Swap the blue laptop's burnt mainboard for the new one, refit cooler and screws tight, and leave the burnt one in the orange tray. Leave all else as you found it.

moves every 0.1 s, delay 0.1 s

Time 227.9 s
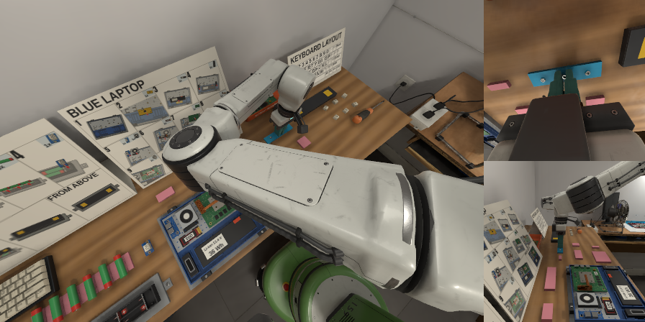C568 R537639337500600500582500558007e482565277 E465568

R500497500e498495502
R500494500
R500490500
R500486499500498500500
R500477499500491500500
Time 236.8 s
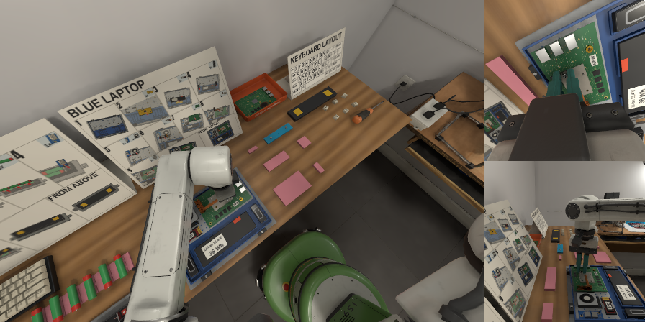C568 R486634277500600500556500417012e487566195 E465568

R500501500500441500500
R500500500500442500500
R501500500500442500500
R501500500500442500500
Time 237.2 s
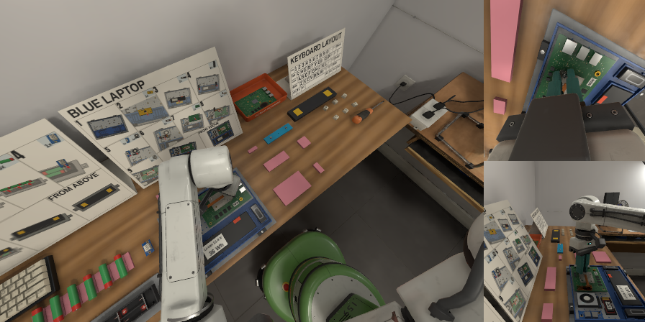C568 R486634277500600501599500486012e497580195 E465568

R500500500499441500500
R500500500499441500500e520524509
R500500500500442500500e509511504
R500500500500442500500e501502500
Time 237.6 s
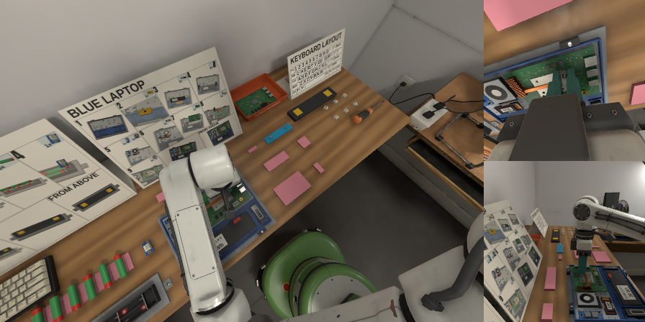C568 R486634277500600500576500565012e505589197 E465568

R500500500500442500500e498499500
R500500500500441500500e502502501
R500500500500441500500e503502501
R500500500500441500500e501501500
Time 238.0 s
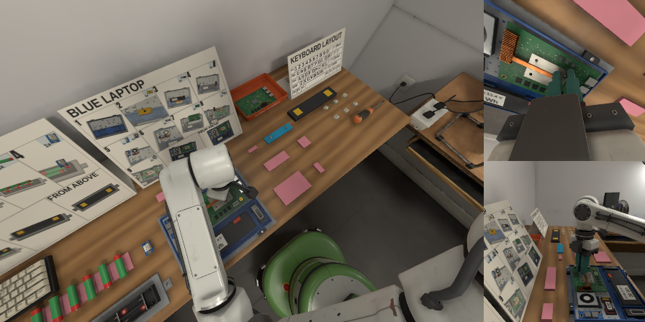C568 R486634277500600500503500600012e506589198 E465568

R500500500500442500500e499499500
R500500500500442500500e499499499
R500500500500441500500e499498499
R500501500500453500500e498497498
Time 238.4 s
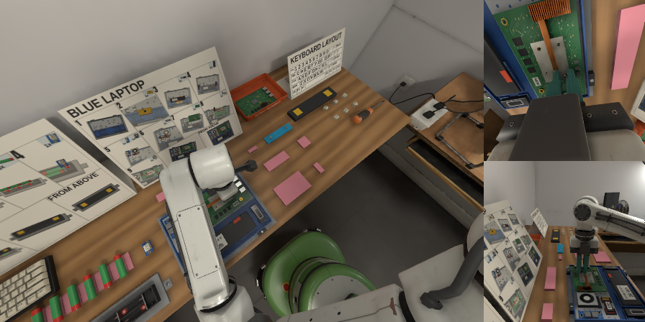C568 R486634277500600500428500569012e505589198 E465568

R501500500500476500500
hold
hold
hold
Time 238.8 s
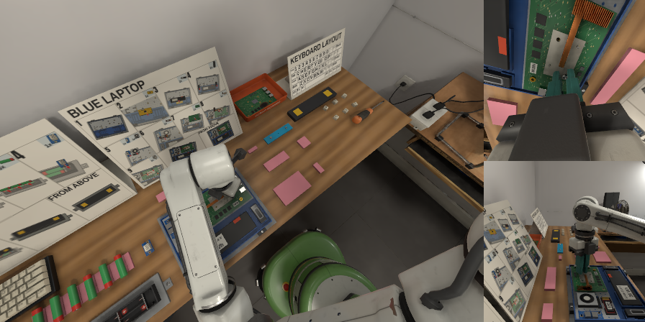C568 R486635277500600500410500543012e505589197 E465568

R500500500500500500488
hold
hold
hold
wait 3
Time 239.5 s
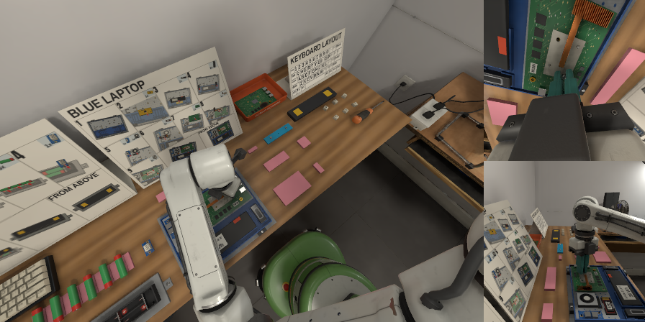C568 R486635277500600500410500543007e505589198 E465568

hold
R500500500500513500500
R500500500500535500500e480479493
R500500500500552500500
R500500500500558500500
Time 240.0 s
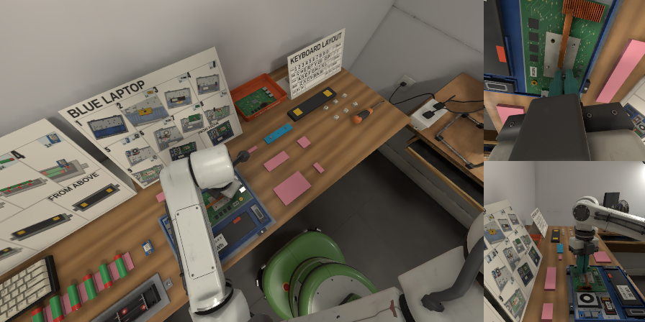C568 R486635277500600500428500569007e499582195 E465568

R500500500500558500500
R500500500500558500500e474466499
R499500500500559501500
R497500500500560501500
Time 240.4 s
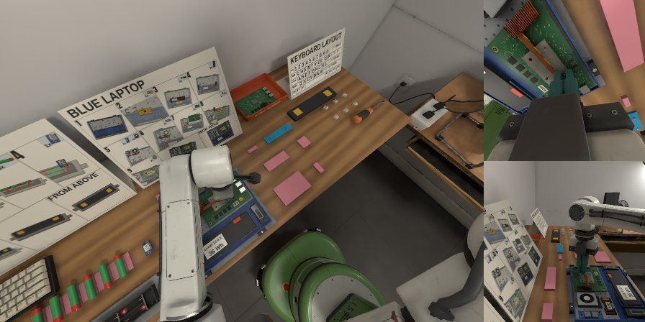C568 R487635277501600500502500600007e488569195 E465568

R497500500500559501500
R497500501500559501500e478467507
R498500501501559501500
R498500501501559501500
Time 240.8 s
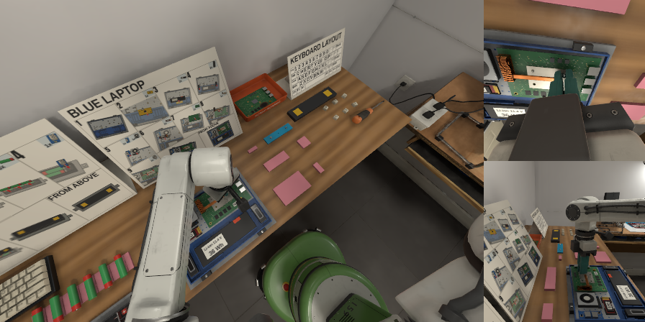C568 R487635277501600499576500565007e480556197 E465568

R498500502501559501500
R499500502501560501500
R499500503502560500500e486471512
R500500503501560500500
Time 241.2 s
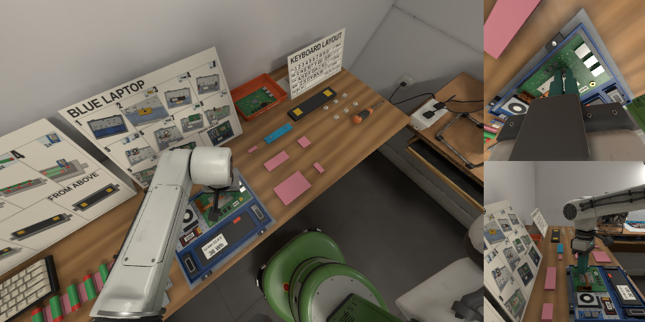C568 R486634277500600499599500488007e474544202 E465568

R500500502501559500500e493484507
R501500502501559499500e498495503
R501500502501559499500e500500501
R501500501501559500500e502504499
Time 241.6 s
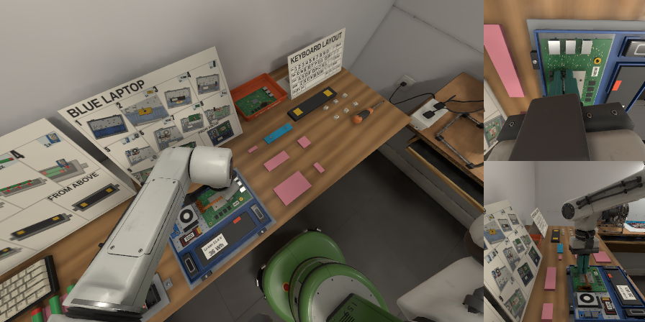C568 R486634277500600499557499418007e472540204 E465568

R501500500501559500500e501501499
R499500500500560501500e501502499
R497500500500560501500e500500500
R497500500500559501500e500500499
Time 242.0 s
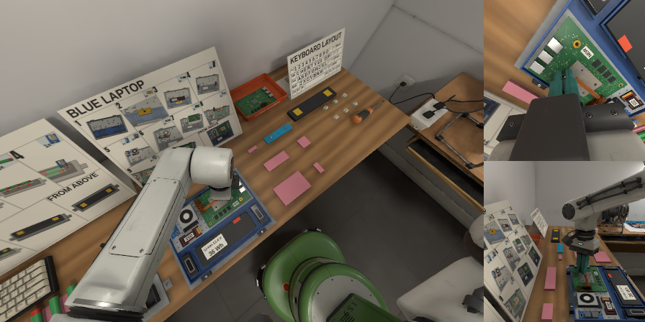C568 R487635277500600500477500403007e472541204 E465568

R497500501501559501500e501502499
R497500501501559501500e499497502
R498500502501546501500e499498501
R498500502500524501500
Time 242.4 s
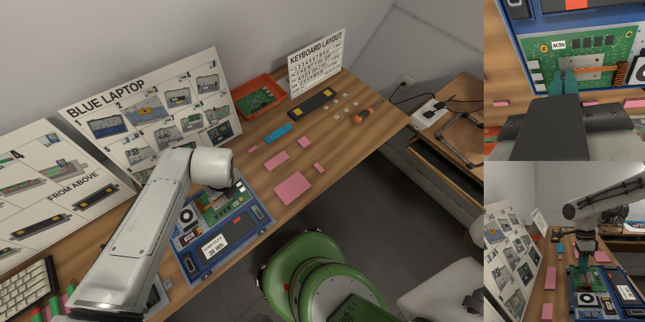C568 R487634277500600500413500451007e472540204 E465568

hold
hold
R499500502502500500500
hold
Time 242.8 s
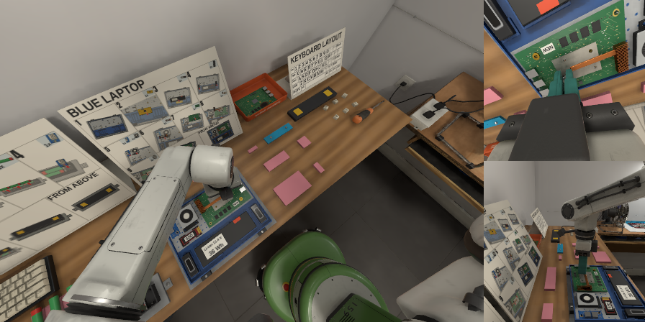C568 R487634277500600498407500462007e471539205 E465568

hold
R499500502501500500515
R499500502501500500505
hold
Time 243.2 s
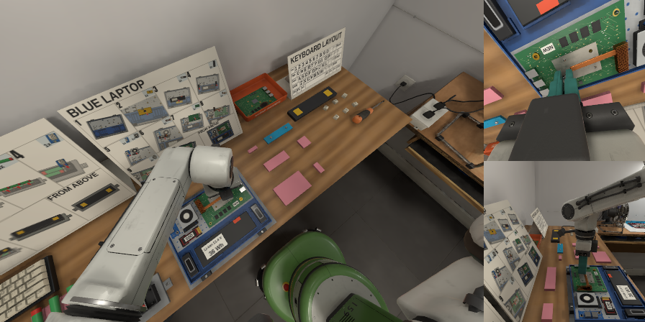C568 R487634277501600499407500462010e471539205 E465568

hold
R499500501501496501500
R500500500501476500500
R500499500501455500500
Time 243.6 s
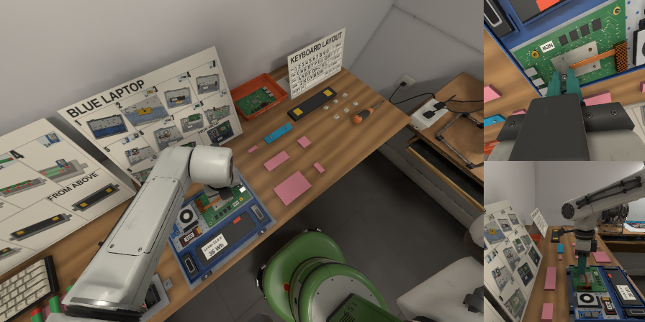C568 R486634277500600500413500451012e472541203 E465568

R500499500500444500500
R501499500500442500500e515529487
R500500500500441500500
R500500500500441500500
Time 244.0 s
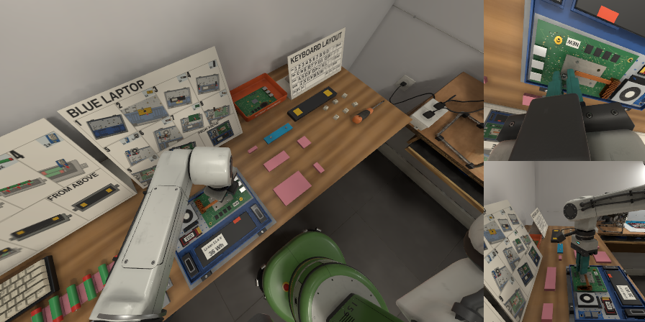C568 R486634277500600500476500403012e478552198 E465568

R500500500499441500500
R500500500499442500500
R500500500500442501500
R500500500500441501500
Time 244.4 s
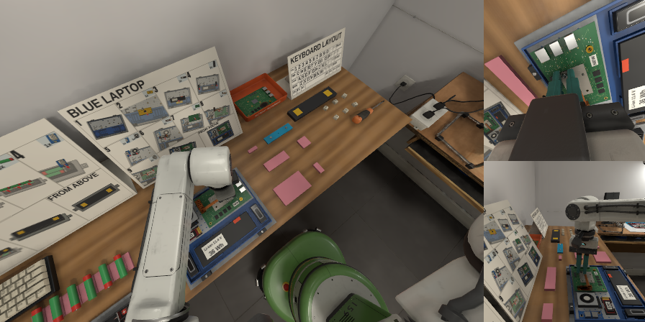C568 R486634277500600500556500417012e485564195 E465568

R501500500500441500500
R501500500500442500500
R500500500500442500500
R500499500500441500500e528535505
